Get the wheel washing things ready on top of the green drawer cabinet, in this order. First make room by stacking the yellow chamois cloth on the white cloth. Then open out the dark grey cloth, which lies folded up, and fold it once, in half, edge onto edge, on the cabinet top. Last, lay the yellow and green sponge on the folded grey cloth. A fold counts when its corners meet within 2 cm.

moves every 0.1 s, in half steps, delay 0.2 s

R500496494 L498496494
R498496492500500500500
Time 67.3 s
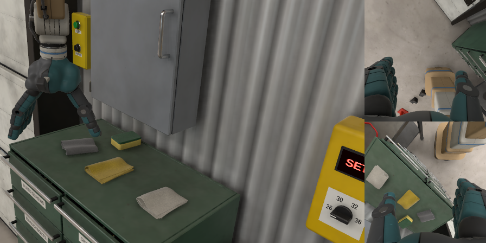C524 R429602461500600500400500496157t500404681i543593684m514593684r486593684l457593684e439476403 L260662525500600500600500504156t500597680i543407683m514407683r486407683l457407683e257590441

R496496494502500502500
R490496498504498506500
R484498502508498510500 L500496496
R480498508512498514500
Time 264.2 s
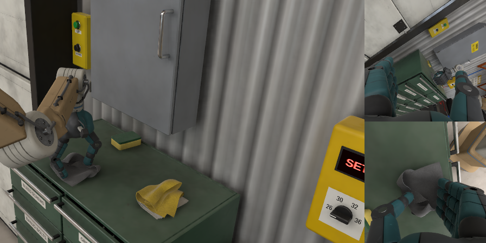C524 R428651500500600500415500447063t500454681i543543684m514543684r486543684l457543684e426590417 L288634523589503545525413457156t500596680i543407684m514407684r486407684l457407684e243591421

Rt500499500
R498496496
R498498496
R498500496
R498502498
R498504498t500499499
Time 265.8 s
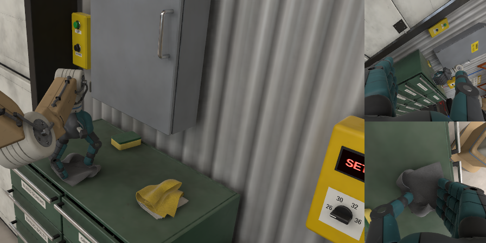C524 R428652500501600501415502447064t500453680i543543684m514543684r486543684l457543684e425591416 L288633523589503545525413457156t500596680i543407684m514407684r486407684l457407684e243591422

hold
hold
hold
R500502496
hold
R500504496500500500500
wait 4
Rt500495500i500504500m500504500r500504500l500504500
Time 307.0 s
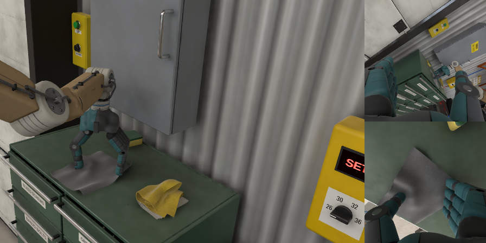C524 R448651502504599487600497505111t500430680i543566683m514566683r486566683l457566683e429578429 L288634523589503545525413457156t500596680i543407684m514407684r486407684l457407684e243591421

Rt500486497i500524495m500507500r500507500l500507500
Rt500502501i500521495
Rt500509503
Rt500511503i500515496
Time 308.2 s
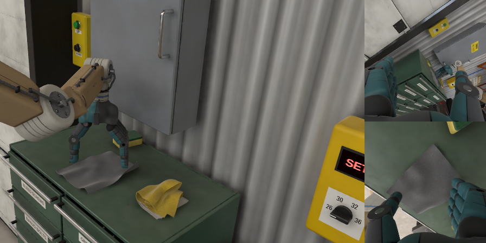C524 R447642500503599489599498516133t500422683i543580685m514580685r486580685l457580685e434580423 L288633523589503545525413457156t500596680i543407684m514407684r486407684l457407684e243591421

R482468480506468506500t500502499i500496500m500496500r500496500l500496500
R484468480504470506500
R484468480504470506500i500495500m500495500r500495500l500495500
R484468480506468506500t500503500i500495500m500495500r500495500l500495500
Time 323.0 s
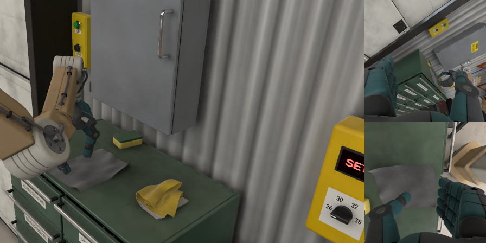C524 R430639489500600500431500427065t500450681i543541684m514541684r486541684l457541684e435590407 L288634523589503545525413457156t500596680i543407684m514407684r486407684l457407684e243591421

Rt500512500i500494500m500494500r500494500l500494500
Rt500503499i500498499m500498499r500498499l500498499
Rt500509498i500495499m500495499r500495499l500495499
Rt500504500i500498500m500498500r500498500l500498500
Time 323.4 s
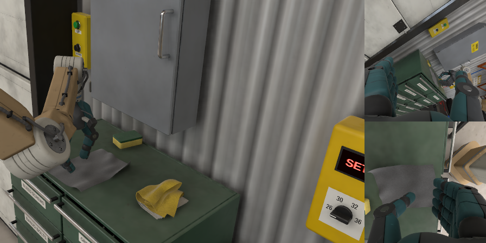C524 R430639489500600500432500427045t500461681i543531684m514531684r486531684l457531684e435590407 L288633523589503545525413457156t500596680i543407684m514407684r486407684l457407684e243591421

Rt500505500
R494500494502500498500
R480514476510498490500t500501500i500503500m500503500r500503500l500503500
R466528460518496482500t500499500
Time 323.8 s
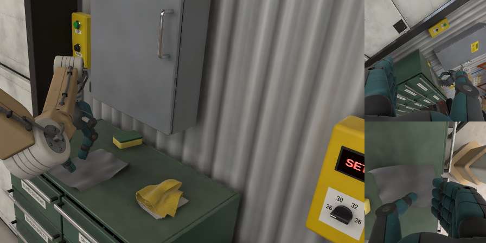C524 R430639489500600501432501427038t500465680i543529684m514529684r486529684l457529684e435590407 L288634523589503545525413457156t500596680i543407684m514407684r486407684l457407684e243591421

R462534456520496482500t500492500i500509500m500509500r500509500l500509500
R468534464516496484500t500487500i500512500m500512500r500512500l500512500
R482534480508498490500i500511500m500511500r500511500l500511500
R494534494t500492500
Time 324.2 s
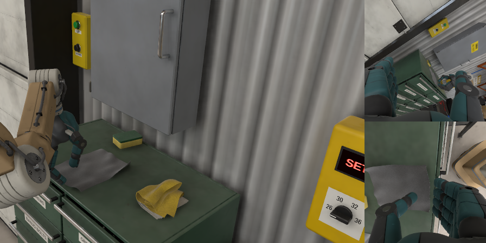C524 R424646482511599513434517426045t500464680i543534684m514534684r486534684l457534684e429599395 L288633523589503545525413457156t500596680i543407684m514407684r486407684l457407684e243591421

R500528500
R500518498
hold
R500498496
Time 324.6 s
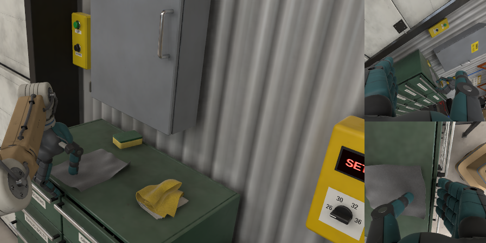C524 R422653481514598515435520426063t500455680i543543684m514543684r486543684l457543684e422604390 L288633524589503545525413457156t500596680i543407684m514407684r486407684l457407684e243591422

hold
hold
hold
hold
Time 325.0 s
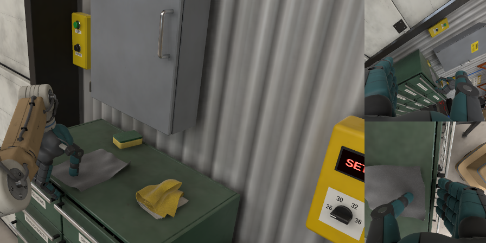C524 R422654481514598515435520426063t500454680i543543684m514543684r486543684l457543684e422604389 L288633523589503545525413457156t500596680i543407684m514407684r486407684l457407684e243591421

hold
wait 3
R500498500
hold
R500500498
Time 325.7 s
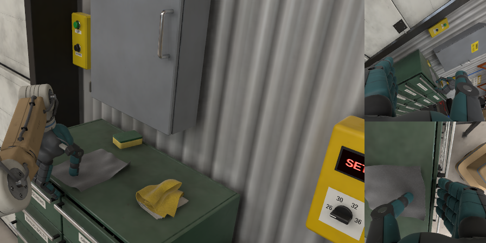C524 R423654481514598515435520426063t500454680i543543684m514543684r486543684l457543684e422604389 L288633523589503545525413457156t500596680i543407684m514407684r486407684l457407684e243591422

hold
hold
Rt500503500i500497500m500497500r500497500l500497500
R496498496502500500500t500505500i500498500m500498500r500498500l500498500
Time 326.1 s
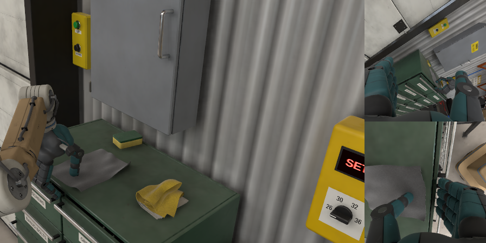C524 R423654481514598515435520426064t500454680i543543684m514543684r486543684l457543684e422604389 L288633523589503545525413457156t500596680i543407684m514407684r486407684l457407684e243591422

R494498492504498500500t500502500i500498500m500498500r500498500l500498500
R494498490504498498500t500505500i500495500m500495500r500495500l500495500
R494498490504500498500t500506499i500497499m500497499r500497499l500497499
R492498492504500498500t500502500i500498500m500498500r500498500l500498500
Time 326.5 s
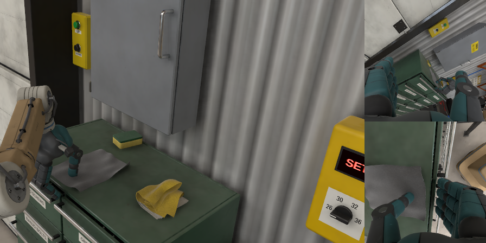C524 R422654480514598517436522426060t500456680i543541684m514541684r486541684l457541684e421604388 L288634523589503545525413457156t500596680i543407684m514407684r486407684l457407684e243591422

R492498492504500496500t500505500i500495500m500495500r500495500l500495500
R492498492504498496500t500504500
R494496492506498496500t500507500i500493500m500493500r500493500l500493500
R494496492506498494500t500505500i500495500m500495500r500495500l500495500
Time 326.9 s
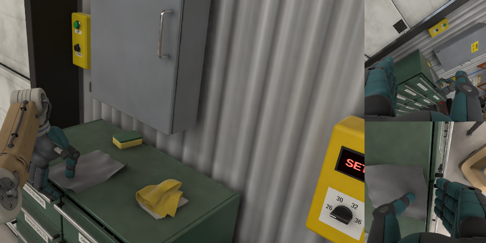C524 R421655479517597520437526427052t500460680i543537684m514537684r486537684l457537684e419606385 L288633523589503545525413457156t500596680i543407684m514407684r486407684l457407684e243591422

R494498492506500494500t500505500i500495500m500495500r500495500l500495500
Rt500505500i500495500m500495500r500495500l500495500
R498496496
R500496498i500499500m500499500r500499500l500499500
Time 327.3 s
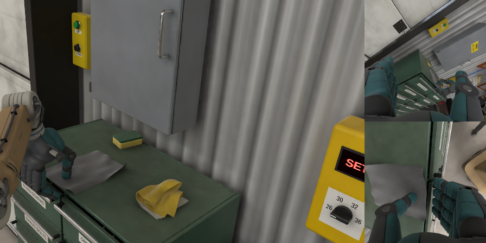C524 R420655478520595524438531428040t500465680i543530683m514530683r486530683l457530683e415608381 L288633523589503545525413457156t500596680i543407684m514407684r486407684l457407684e243591422

Rt500509498i500496499m500496499r500496499l500496499
Rt500501500i500499500m500499500r500499500l500499500
Rt500507498i500497499m500497499r500497499l500497499
Rt500499501i500501501m500501501r500501501l500501501
hold
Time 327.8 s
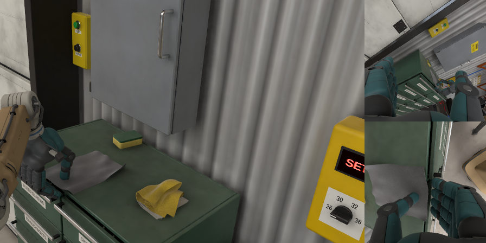C524 R420654478520595524438531428032t500470680i543527684m514527684r486527684l457527684e415608381 L288633523589503545525413457156t500596680i543407684m514407684r486407684l457407684e243591422

hold
Rt500498501i500501500m500501500r500501500l500501500
hold
R500496498502500498500t500497501i500502500m500502500r500502500l500502500
R500494498504500494500
R500494498506500494500t500496500i500503500m500503500r500503500l500503500
R504496502500502500500t500495500i500505500m500505500r500505500l500505500
R506496504494502504500
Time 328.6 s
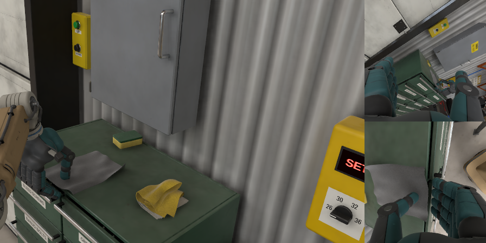C524 R420654478522594525439533428035t500468681i543529684m514529684r486529684l457529684e414608380 L288633523589503545525413457156t500596680i543407684m514407684r486407684l457407684e243591422

R506498506492500508500
R504500504492500508500
R502498500494500506500
hold
